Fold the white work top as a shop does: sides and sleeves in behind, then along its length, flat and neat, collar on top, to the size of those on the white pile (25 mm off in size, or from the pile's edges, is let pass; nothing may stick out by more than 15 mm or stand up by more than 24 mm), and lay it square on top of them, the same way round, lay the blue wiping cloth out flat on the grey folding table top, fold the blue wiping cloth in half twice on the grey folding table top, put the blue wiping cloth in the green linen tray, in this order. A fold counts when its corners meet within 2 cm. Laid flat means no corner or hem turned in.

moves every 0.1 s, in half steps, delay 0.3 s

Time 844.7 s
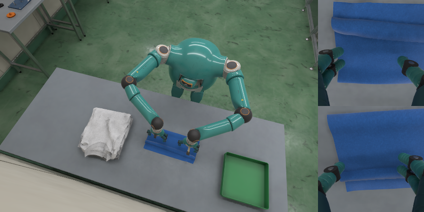C562 R496798345500600500595500468089t500447646i512552647m488553647e454725405 L547798327500600500406500533089t500554645i512447647m488447647e616728353

R495508482500502500500 L493508483
R494504480 L493504478
R493500478 L493500478
R490500478 L493498478
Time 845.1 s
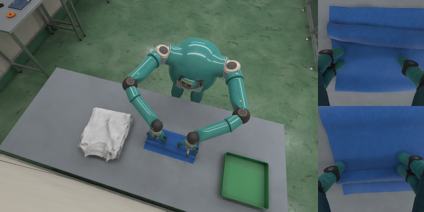C562 R495802343500600500595500468089t500447646i512553647m488553647e455727404 L546802325500600500406500533089t500554645i512447647m488447647e614731353

R492500477 L492498477
R492500477 L492500477
R492500477 L492502477
R492500477 L492500477
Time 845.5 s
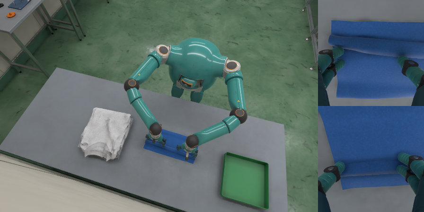C562 R494802338500600501594500467089t500447646i512553647m488553647e458728402 L544802320500600500405500533089t500554645i512447647m488447647e611732353

R494500477 L492500477
R493500476 L492500477
R493500476 L493500478
R492500477 L493500478
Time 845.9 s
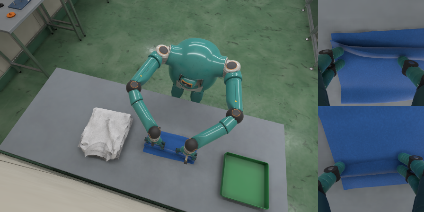C562 R492803333500600501595500467089t500446646i512553647m488553647e461730400 L543802315500600501405500533089t500554645i512447647m488447647e606733354

R493500478 L493500478
R492500477 L493502478
R493500476 L493502478
R493500476 L493500478
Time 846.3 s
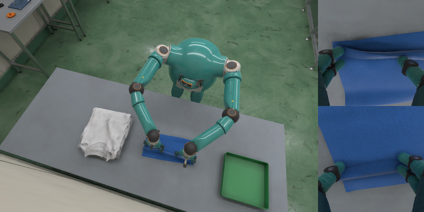C562 R491802328500600501595500467089t500446646i512553647m488553647e465731397 L541802310500600501405500533089t500554645i512447647m488447647e601734354

R492500477 L493500478
R490500478 L493500478
R493494483 L493494486
R497484488 L495484489
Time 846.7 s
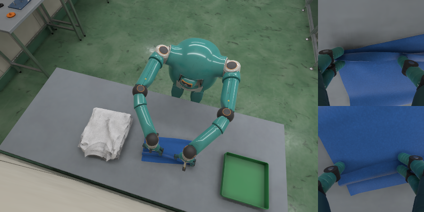C562 R489803323500600501595500467089t500446646i512553647m488553647e470732395 L539803305500600500405500533089t500554645i512447647m488447647e594735356

R499478491 L496478491
R497478492 L497478492
R498484494 L497484495
R499488496 L498488494
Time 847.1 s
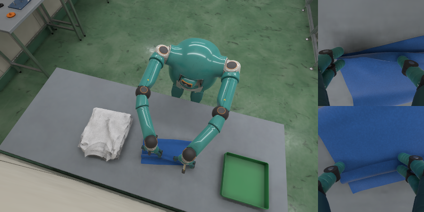C562 R488800320500600500594500467089t500446646i512553647m488553647e475733393 L538800302500600500405500533089t500554645i512447647m488447647e587735358

hold
R499496498
hold
R500500500 L500500500
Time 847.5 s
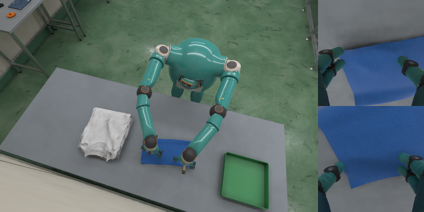C562 R487797318500600500595500467089t500446646i512553647m488553647e477731392 L538797301500600500405500533089t500554645i512447647m488447647e583734360

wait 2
R499500503500496500500 L500500507500496500500
R501502509499494498500 L502500518500494500500
R502504513499492498500 L507502529500492500500
R502504518500488500500 L506504537500488500500
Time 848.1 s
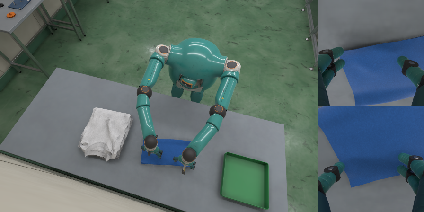C562 R487797318500600500595500467089t500446646i512553647m488553647e477731392 L538797301500600500405500533089t500554645i512447647m488447647e583734360

R503504519500488500500 L506506542500486500500
R505504521502488499500 L505506543502488499500
R503504522502488499500 L505504543502488499500
R502504521500486500500 L505504543502488499500
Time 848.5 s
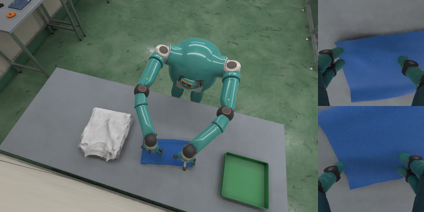C562 R488797321500600500596500474089t500446646i512553647m488553647e472730394 L539797306500600500404500527089t500554645i512447647m488447647e594732356

R502506518499488498500 L506506537500488500500
R503506515499490498500 L504508531500488500500
R502508511500492500500 L504508524
R500510507 L503510519503496501500
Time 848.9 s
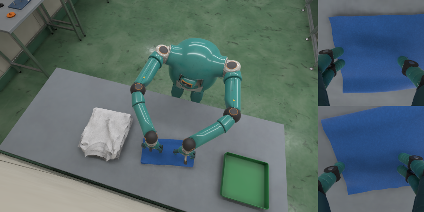C562 R488798325500600500599500483089t500446646i512553647m488553647e467730397 L539798316501600500402501517089t500554645i512447647m488447647e602731354

R502514506502496499500 L502512513
R501514504 L501514512500496500500
R499514503500498500500 L499514510
R499512503500498500500 L501512509500498500500
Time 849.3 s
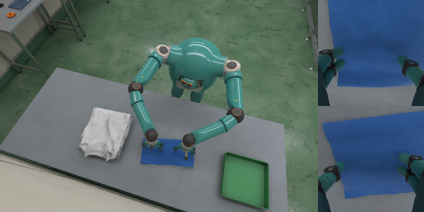C562 R489800328500600500599499489089t500446646i512553647m488553647e464730398 L540800321501600500401501511089t500554645i512447647m488447647e606731353

R499510503500498500500 L500510507
R501508502500498500500 L501508504500498500500
L499504503
hold
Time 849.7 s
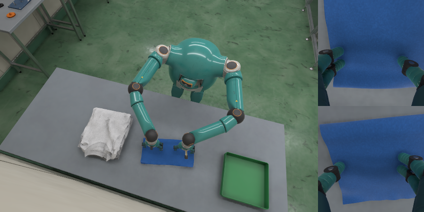C562 R489803329501600500600499491089t500446646i512553647m488553647e464732398 L540803324501600500400501509089t500554645i512447647m488447647e607732353

hold
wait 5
R504500502500498500500 L503502505
R507500507 L507502510500498500500
R511500509500496500500 L511502517500494500500
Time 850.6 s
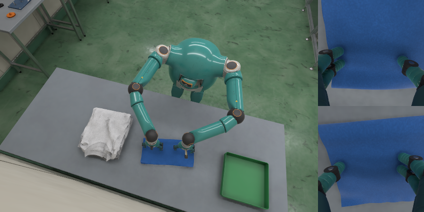C562 R489804329501600500600499491089t500446646i512553647m488553647e463732398 L540804324501600500400501509090t500554645i512447647m488447647e607733353

R513500513500494500500 L514502524500494500500m500499499e521490498
R514500514500494500500 L515502526500494500500
R513500513500494500500 L515502526500494500500
R513502513500494500500 L514502524501494502500
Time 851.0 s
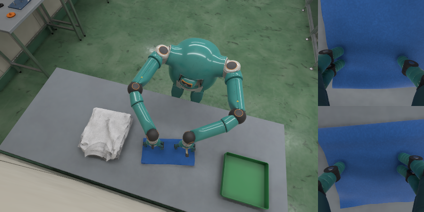C562 R491804331501600500600499494089t500446646i512553647m488553647e463732399 L542804327501600500400501506090t500554645i512447647m488447647e609732353

R514500514500494500500 L515502526503494501500m500500501
R514500514500494500500 L515500526502492499500
R513500513500492500500 L515500526500492500500
R515500512500492500500 L514500524501494502500
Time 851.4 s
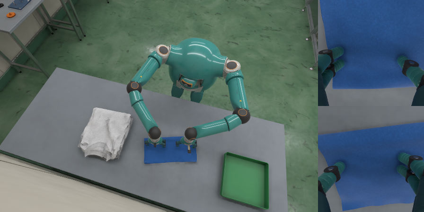C562 R494804334501600500600499498089t500446646i512553647m488553647e461731400 L545804332501600500400501502090t500554645i512447647m488447646e614730353

R516500513500494500500 L516500523501494502500
R516500513502494499500 L514502524500494500500
R514500514502494499500 L514502524500494500500
R513500513500494500500 L514502524500494500500
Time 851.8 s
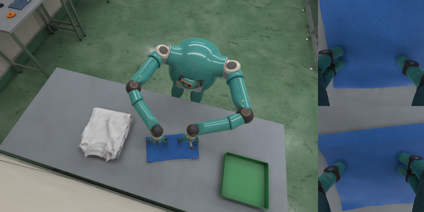C562 R497804337500600500600500504089t500446646i512553647m488553647e460731400 L548804338501600500400501497090t500554645i512447647m488447647e619730353

R513500513500494500500 L516502523500492500500
R516500513500494500500 L517502525500492500500
R516500513500494500500 L515502526503494501500
R516500513500494500500 L515502526503494501500
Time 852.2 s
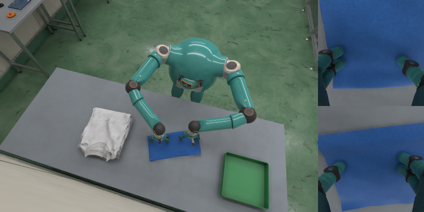C562 R500804339501600500600499508089t500446646i512553647m488553647e460730401 L551804343501600500400501492090t500554645i512447647m488447647e622729353

R514500514500492500500 L515502526500494500500
R514500514500492500500 L512502525500494500500
R516498513500494500500 L512502525500494500500
R516500513502494499500 L514500524500492500500
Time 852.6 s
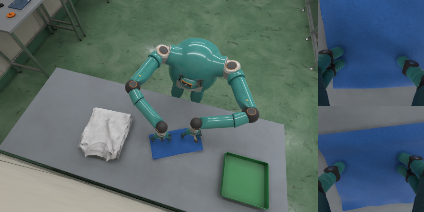C562 R503804342501600500599499513089t500446646i512553647m488553647e459730401 L555804349501600501401501487090t500554645i512447647m488447647e626729353

R516500513502494499500 L514500524500492500500m500499499e514492503
R516500513500494500500 L514502524501494502500
R515500512500494500500 L514502524501494502500
R512502511500494500500 L513502520
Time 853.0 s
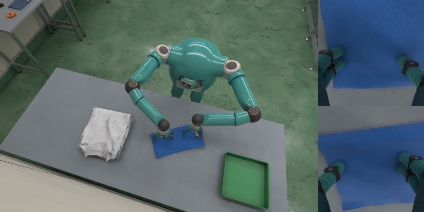C562 R507804345501600500598499518089t500446646i512553647m488553647e459730401 L557804354501600500402501482090t500554645i512447647m488447647e629728354

R510500508 L507500514500496500500m500500501
R505498504500498500500
L501500502
R500500500
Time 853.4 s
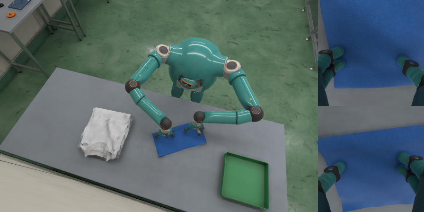C562 R510804348501600500597499522089t500446646i512553647m488553647e459729401 L560804359501600501402501478090t500554645i512447647m488447646e632727355

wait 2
R500496500 L500496500
R503488501 L502490499
R507480503 L504482495
R510478508t500503500i500497500m500497500 L506478494t500497500i500503500m500503500
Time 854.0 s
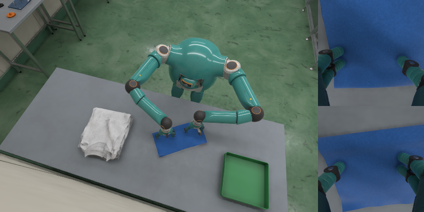C562 R510804348501600500597499523089t500446646i512553647m488553647e459729401 L560804360501600501403501477090t500554645i512447647m488447647e632727355

R518478512t500504500i500498500m500498500 L509478489m500501500
R530480516 L515480483498500501500t500493500i500506500m500505500
R542480523499500503500t500503500i500496500m500496500e517480489 L522482475499500503500t500497500i500505500
R550482527501502504500t500506500i500492500m500492500 L527484472499502503500t500494500i500509500m500508500e533486509
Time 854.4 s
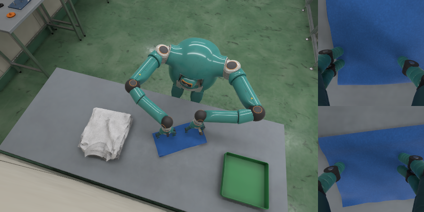C562 R511800349501600500597499523088t500447646i512552647m488552647e459727401 L561801359501600501403501477089t500553645i512447647m488447647e633725355

R555484528501502504500t500509500i500489500m500489500 L529484468499502503500t500492500i500505500m500511500
R556482530499500503500t500508500i500489500m500489500 L530484465499500503500t500492500i500508500m500511500
R559488530499500503500t500506500i500489500m500489500 L529492471499500503500t500493500i500511500m500511500
R560490527t500505500i500495500m500495500 L526492475499500503500t500491500i500511500m500505500
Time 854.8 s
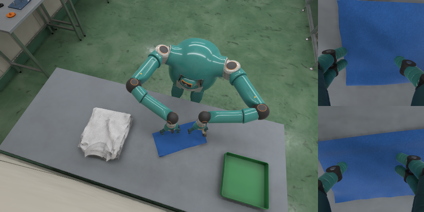C562 R519796354499600500597501522078t500452646i512547647m488548647e462724399 L566797354499600500403499478077t500548645i512454647m488453647e639723356

R561492526i500495500m500495500 L523494480t500496500i500505500m500505500
R561496526500500500500t500505500i500495500m500495500 L519496485t500495500i500505500m500505500
R562500524t500505500i500495500m500495500 L515500490t500495500i500504500m500505500
R561502522t500505500i500494500m500494500 L514502493t500495500i500505500m500506500
